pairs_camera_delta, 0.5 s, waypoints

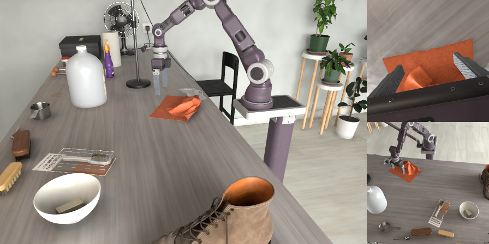R -100 -156 1276, 0 90 44, 22 -43 87, 110. Camera 510, 0 -90 -44

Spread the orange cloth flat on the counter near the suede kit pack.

position x=+1 y=+61 z=+29 rotation rx=+0.1 ry=-0.7 rz=+0.5
